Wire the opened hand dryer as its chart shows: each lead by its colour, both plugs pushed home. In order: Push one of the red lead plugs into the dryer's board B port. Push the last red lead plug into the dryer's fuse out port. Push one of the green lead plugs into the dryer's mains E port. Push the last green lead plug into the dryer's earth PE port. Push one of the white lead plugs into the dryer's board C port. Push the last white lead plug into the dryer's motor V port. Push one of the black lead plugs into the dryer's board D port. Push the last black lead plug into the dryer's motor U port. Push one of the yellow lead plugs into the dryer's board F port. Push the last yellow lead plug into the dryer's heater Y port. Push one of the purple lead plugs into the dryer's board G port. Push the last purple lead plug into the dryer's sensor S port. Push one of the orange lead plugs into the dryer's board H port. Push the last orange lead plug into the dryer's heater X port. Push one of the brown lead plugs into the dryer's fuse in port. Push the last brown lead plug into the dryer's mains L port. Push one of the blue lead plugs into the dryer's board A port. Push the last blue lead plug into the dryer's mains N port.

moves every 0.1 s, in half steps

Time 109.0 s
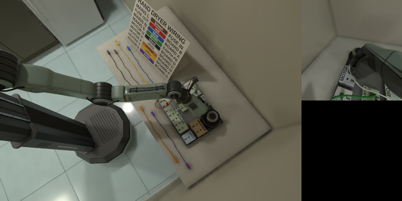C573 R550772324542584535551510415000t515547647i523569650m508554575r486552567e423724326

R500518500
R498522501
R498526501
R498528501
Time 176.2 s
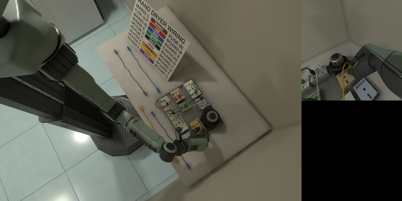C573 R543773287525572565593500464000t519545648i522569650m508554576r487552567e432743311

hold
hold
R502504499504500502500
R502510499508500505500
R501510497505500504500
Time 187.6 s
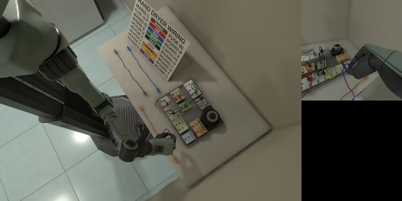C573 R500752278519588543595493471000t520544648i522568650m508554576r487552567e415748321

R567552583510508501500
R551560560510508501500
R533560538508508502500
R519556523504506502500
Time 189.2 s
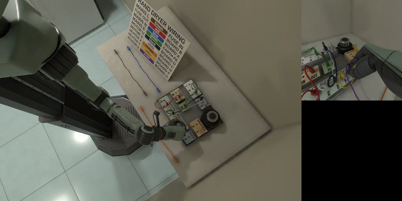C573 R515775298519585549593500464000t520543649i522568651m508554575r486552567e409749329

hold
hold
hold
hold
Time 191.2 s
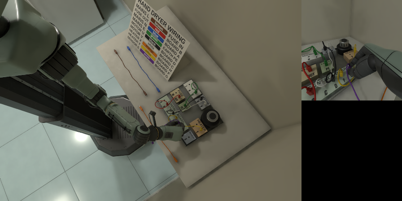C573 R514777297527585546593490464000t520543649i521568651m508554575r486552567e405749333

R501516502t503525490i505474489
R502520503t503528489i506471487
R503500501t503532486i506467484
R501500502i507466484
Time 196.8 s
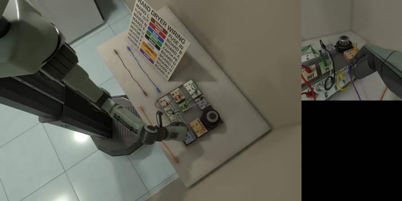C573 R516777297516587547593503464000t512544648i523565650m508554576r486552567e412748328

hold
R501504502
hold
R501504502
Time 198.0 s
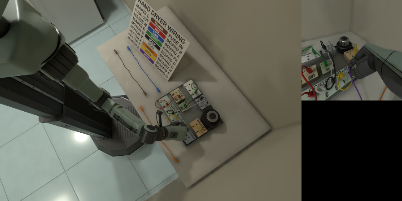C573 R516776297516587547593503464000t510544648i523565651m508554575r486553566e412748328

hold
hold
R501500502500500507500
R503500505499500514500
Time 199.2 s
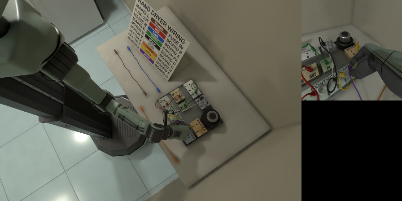C573 R517778298503588547592516464000t512543649i523565651m508554576r486552567e417748324

R500514500t510528491i503476490
R498518501t511531489i505472488
R498520501t511534486i506469485
R499520503t512538484i506467483
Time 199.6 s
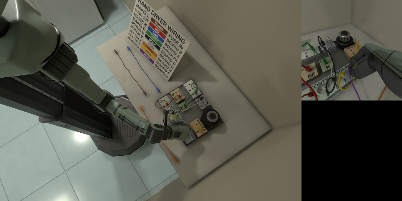C573 R517779298503588547592516464000t511543649i523564651m508554576r486552567e417748324

R499520503i506467482
R500500500
hold
R501502502
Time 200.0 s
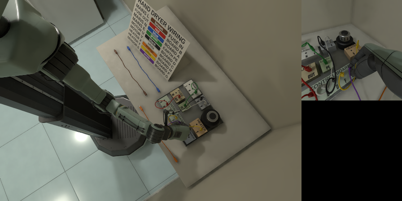C573 R517779298503588547592516464000t510543649i523563650m508554576r486552567e417748324

hold
hold
R500502500
R498502501t513535486i505470485m500500501r500500501
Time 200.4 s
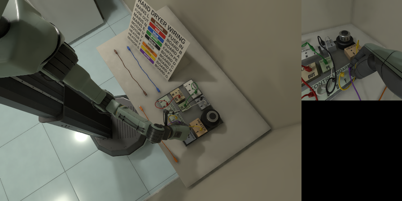C573 R517779298503588547592516464000t510543648i523563650m508554576r486552567e417748324

Rt511521493i502485493m500499505r500498505
Rt510502499i499504499m500498509r500499506
Rt510493500i498512500m499499508r500497509
Rt510492500i498512500m499500507r500498508
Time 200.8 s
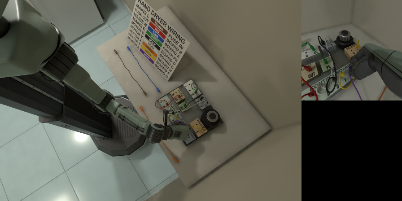C573 R517779298503588547592516464000t512542648i522567650m508552582r486550572e417748325

Rt508493500i498511500m500500503r500499506
Rt505495500i499504500m500500503r500500503
Rm500500502
R500490500i500498500m500500502
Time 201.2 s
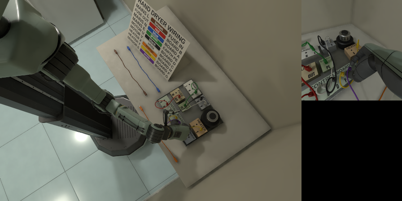C573 R517779298503588547592516464011t522535648i521577650m508553588r487548580e417748325

R501470497t500499500m500500502
R498446492t499500501
R491424485497500499500
R469426469492500495500t498501501
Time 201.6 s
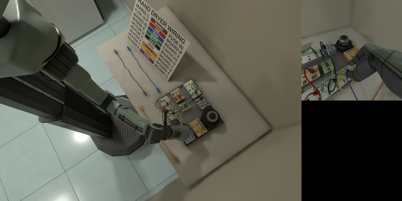C573 R516769296504589546592515464011t521534649i521576650m508552590r487548580e419747323

R436450450486502492500t499501500
R407490440486500492500t498502500
R393534444
R396560449502496499500
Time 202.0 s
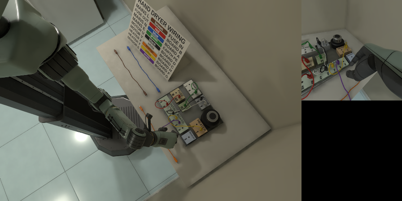C573 R501764285509592538592507462009t520536649i521576650m508552590r487548580e411748327

R403564449506494499500
R408560449508494498500
R414568447511494495500
R422580449516492492500
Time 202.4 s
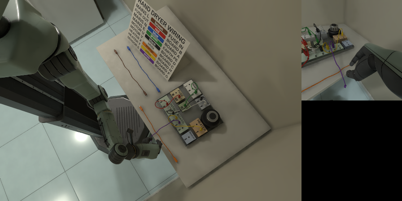C573 R478779273511589545594506466009t519536649i521576650m508552590r487548580e407749330

R441580454519490493500
R464576464519490493500
R477572470518492491500
R481564472518494491500
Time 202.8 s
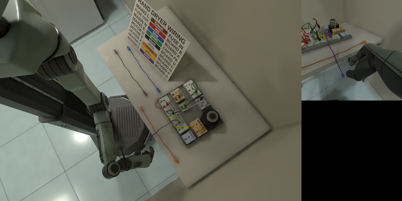C573 R468796265514580559596503474009t519536649i521576650m508552590r487548580e410748320

R483558473516496492500
R488554481513498494500
R493548493507498496500
R496534500503500498500
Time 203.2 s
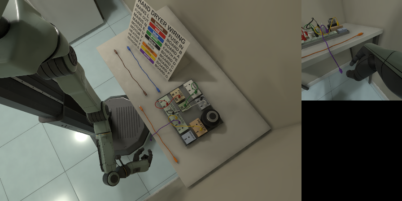C573 R466807262516572568597500476009t519536649i521576650m508552590r487548580e411746308

R499514503
R501502502498500501500
hold
hold
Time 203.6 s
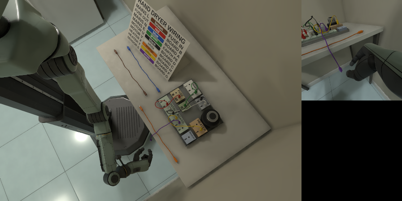C573 R466809262517571568597500476009t519536649i521576650m508552590r487548580e411746308

R502504508498502501500
R509510523499506503500
R516520542499510503500
R521528553498512504500
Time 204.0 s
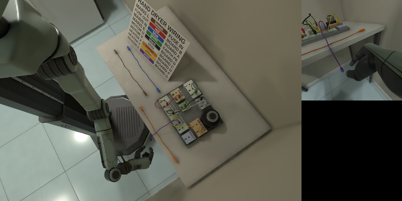C573 R467811265518572567596501473009t519536649i521576650m508552590r487548580e411747314

R520532551498510504500
R515530543499508503500
R511526533
R506520522t500501499i500501500
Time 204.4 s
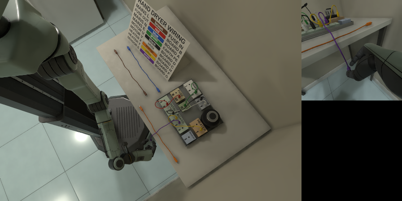C573 R471817276520573565594504467009t519536649i521576650m508552590r487548580e409748323

R505512511t500505500i500498501
Rt500506500i500496501
Rt500504500
R500500500t500505500i501493500
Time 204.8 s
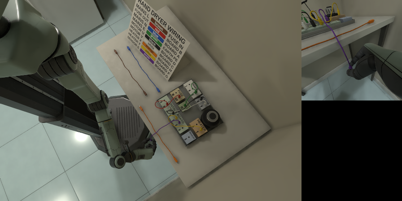C573 R472820278520573565594503467003t519541649i521574651m508552590r487548580e409748324

Rt500505500i501492500
Rt500502500i501494499
Rt501512495i502485494m500500498r500500498
Rt503525489i505474488m500499496r500500496
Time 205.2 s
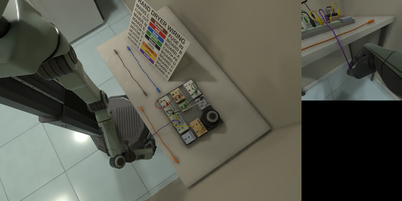C573 R472820278520573565594503467000t519542649i521569651m508553590r487548580e409748324

Rt505535484i507468484
Ri506469485m500500496r500500496
Rm500500496r500500497
Rm500500496r500500497
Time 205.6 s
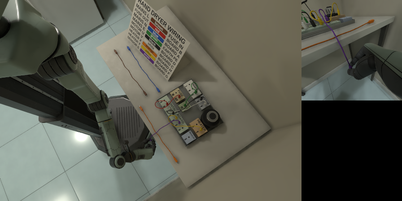C573 R472820278520573565594503467000t518544648i522568650m508552584r487548574e409748324

Rm500500496r500501497
R499488498498500501500
R496468498t507532486i506468484m500500496r500501497
R491460489491506505500
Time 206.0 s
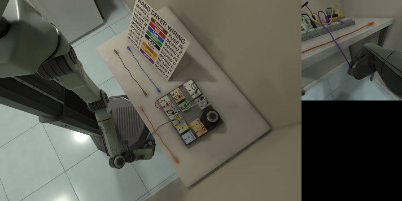C573 R472818277520574564594503467000t518544648i522568650m508552581r487549572e408748325

R482462478480512513500m500500497r500501497
R475458471473516517500
R471452471470518521500t508533486m500501498r500501498
R484434477473516517500
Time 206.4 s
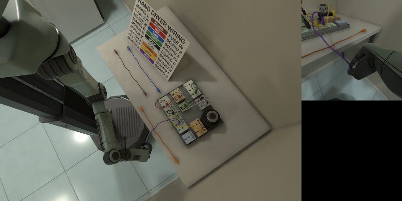C573 R466807271517587547589507455000t518544648i522568650m508553577r486550568e405748336

R514408489480506503500
R545394493490500492500
R565398488501498490500
R582410480507498489500
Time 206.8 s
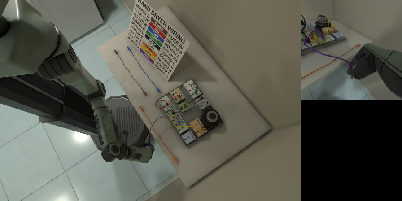C573 R474786268520590538587501451000t518544648i522568650m508553576r486551568e405748337

R598428475513498490500
R609444482515498491500
R618460500517494490500
R619470521519492488500
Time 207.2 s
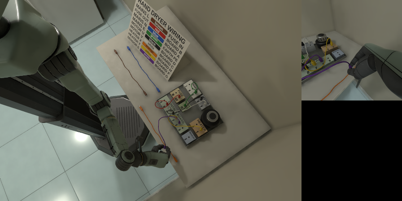C573 R497773265524584548589500454000t518544648i522568650m508553576r486551568e413748321

R614478536519490488500
R602486543517490490500t509532486i506469485m500501499r500501500
R589492542515492491500
R571500536512494493500
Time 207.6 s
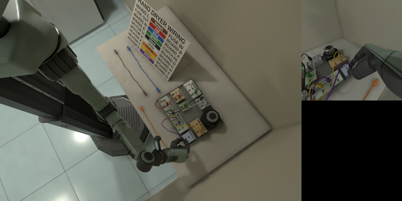C573 R518769273525577559592500461000t519544648i522568650m508554576r486551568e422746313

R551512530510494494500
R530524519507496496500
R514530508
R503524501
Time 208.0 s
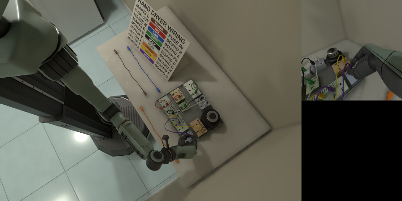C573 R528773278525572565593500464000t519544648i522568650m508554575r486552568e426745311

R498514501
hold
R500500500
Rt509533485
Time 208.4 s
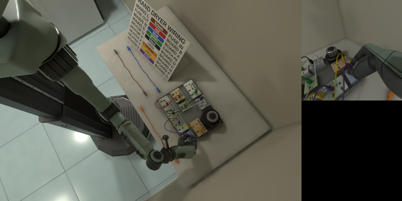C573 R528775279525572564593500464000t519544648i522568650m508554575r486552568e425745312

R499500498502500503500
R499500498505500511500
R499502498507500515500
R498506501
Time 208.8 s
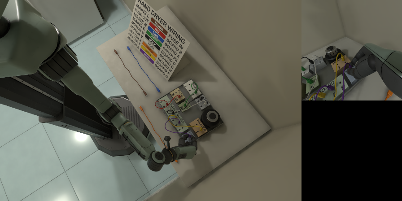C573 R527775278521572567593507464000t520544648i522568650m508554575r486552568e427744310

R498508501
R498508501
R498510501
R498510501
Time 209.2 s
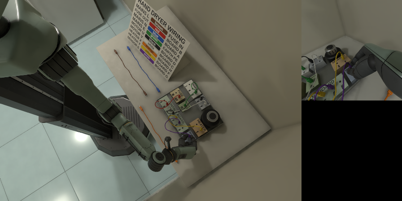C573 R527777278520571567593507464000t521544648i522568650m508554575r486552568e427744310

R497514499
R497518499
R498522501t504532486
R499500503
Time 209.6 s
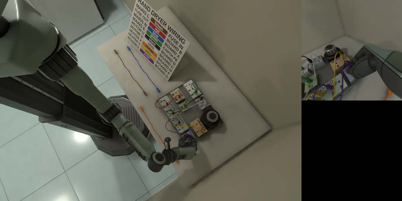C573 R527777278521571567593507464000t525545648i522568650m508554575r486552568e428744309

R498496504t498531486i506467483
hold
hold
hold
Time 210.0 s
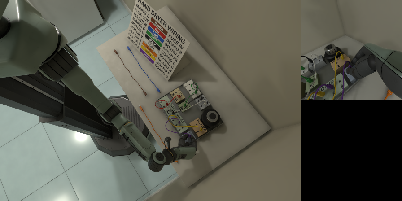C573 R527777278520571567593508464000t523545648i522569650m508554575r486552568e427744310

hold
R500496500
R498492501499500498500t502531486i506467484
R497494499493500488500
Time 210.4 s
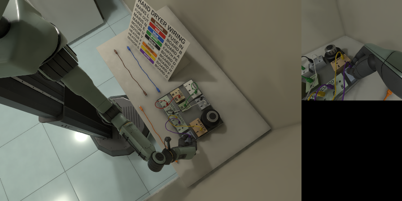C573 R527776278520572567593507464000t522545648i522569650m508554575r486552568e427744310

R496496500487500480500
R496500500487500475500
R497500499487500475500
R499500498492502484500
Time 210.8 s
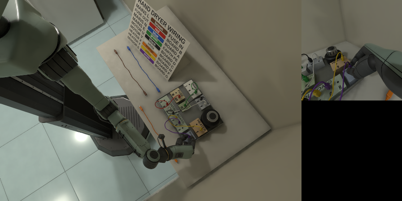C573 R527776278532573560593488465000t522545648i522569650m508554575r486552568e422746315

R500500500t504531486
hold
hold
hold
